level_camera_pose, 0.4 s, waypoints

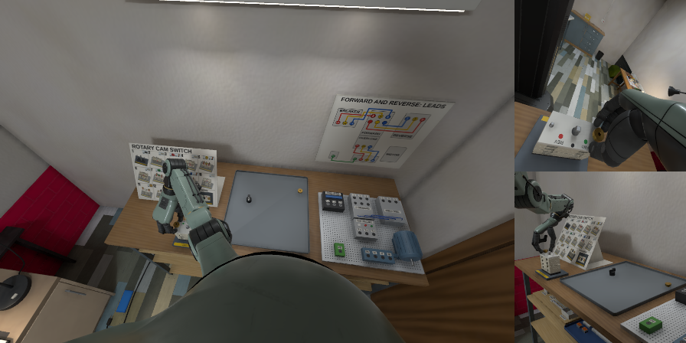R -343 842 370, 0 100 0, -45 0 -89, 29, tips 20 32 148, 31 80 150, 8 81 150, -14 48 80. Base. Camera 952, 0 79 61, 100 0 0
R414710342500600500455500411029t500500500i500500500m500500500r500500500 B500500500

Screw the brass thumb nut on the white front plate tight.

R414711342500600500455500411005t500507499i500492500m500492499r500500499
